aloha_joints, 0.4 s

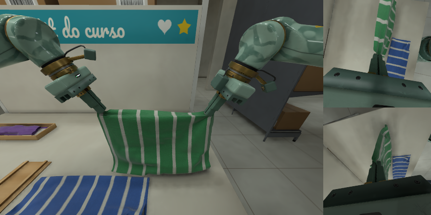R joints 146 43 -104 95 -84 93 -68, 559 -156 1053, 16 34 -93, -98 0 -18, 2. L joints 136 50 -88 95 -93 104 105, 557 195 1065, 16 -42 -89, -98 0 -18, 2. Torso joints 158. Base. Head 0 26. Camera 245 0 1220, 90 0 -44, 0 -100 0
[2.366, 0.876, -1.537, 1.650, -1.624, 1.810, 1.833, 0.02, 2.554, 0.743, -1.820, 1.663, -1.471, 1.628, -1.189, 0.02, 0.158, 0.000, 0.000, 0.000, -0.001, 0.452]

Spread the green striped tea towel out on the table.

[2.275, 0.823, -1.552, 1.544, -1.666, 1.701, 1.774, 0.00, 2.456, 0.694, -1.832, 1.561, -1.520, 1.526, -1.231, 0.00, 0.158, 0.000, 0.000, 0.000, -0.001, 0.454]
